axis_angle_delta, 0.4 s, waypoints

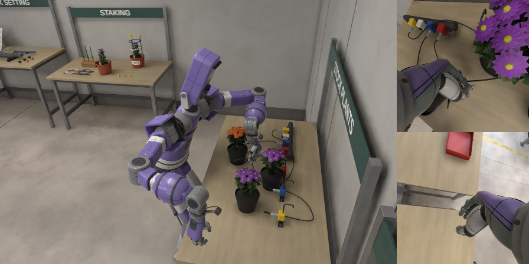R 460 -477 186, 6 57 -82, -11 -82 -57, 27, tips 14 26 125, 24 68 125, 6 68 125, -10 41 66. L 372 136 119, -13 -50 -86, -24 -82 51, 9, tips 15 -34 125, 24 -56 126, 6 -59 125, -10 -43 56. Base. Camera 939 -1172 1231, -48 69 -54, 84 54 -5

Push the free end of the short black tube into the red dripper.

right position: 0.0 0.0 0.0; gripper: 2.7; thumb: 0.0 0.0 0.0; index: 0.0 0.0 0.0; middle: -0.1 0.1 0.0; ring: 0.0 0.0 0.0
left position: 4.9 6.3 -2.7; rotation: -0.34 0.07 0.94 25.3; gripper: 0.0; thumb: 0.3 -1.7 -0.5; index: -0.2 0.9 -0.4; middle: 0.0 0.7 -0.3; ring: 0.0 0.0 0.0
